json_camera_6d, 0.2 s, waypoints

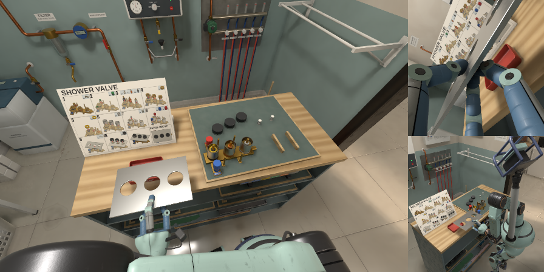R -155 200 518, -20 -76 62, 1 63 78, 3, tips 0 -19 144, 5 -3 145, -4 -3 144. Base. Head -17 52. Camera 669, 0 -62 -78
{"arm": {"position": [-0.155, 0.200, 0.518], "rotation": [0.981, -0.160, 0.113, 0.012, 0.625, 0.780], "gripper": 0.003, "thumb": [0.000, -0.019, 0.144], "index": [0.005, -0.003, 0.145], "middle": [-0.004, -0.003, 0.144]}, "base": [0.000, 0.000, 0.000], "head": [-0.299, 0.901]}

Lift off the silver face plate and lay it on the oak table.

{"arm": {"position": [-0.184, 0.205, 0.520], "rotation": [0.981, -0.159, 0.114, 0.010, 0.620, 0.785], "gripper": 0.037, "thumb": [0.000, 0.008, 0.128], "index": [-0.031, -0.018, 0.109], "middle": [0.031, -0.018, 0.109]}, "base": [0.000, 0.000, 0.000], "head": [-0.299, 0.901]}
